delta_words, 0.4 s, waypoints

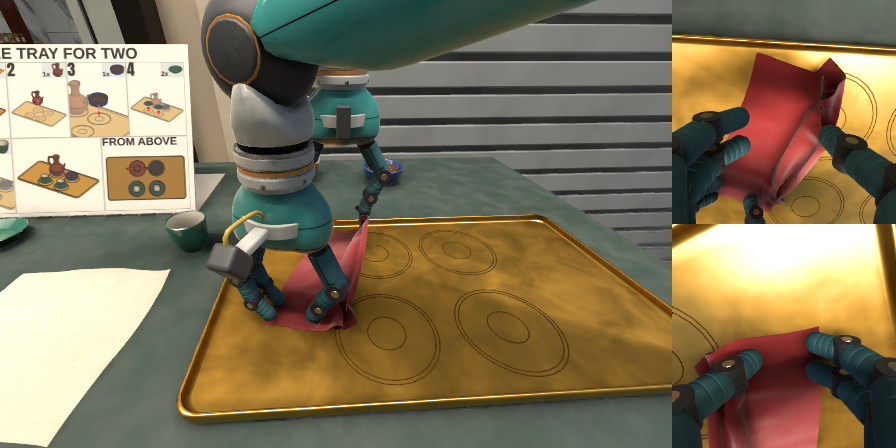R -47 235 208, 0 100 0, -96 0 28, 31, tips 0 -25 146, 12 23 147, -12 24 146. L 6 180 335, 0 100 0, 100 0 6, 50, tips 0 34 146, 12 -33 147, -12 -33 147. Base. Head 14 32. Camera 256, 0 53 85, 100 0 0

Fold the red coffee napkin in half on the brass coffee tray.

R right 1 down 5 tipaway 0 open 1t500499500i500501500m500500500 L right 1 down 2 open 1t500500500i500500500m500500500 B500500500
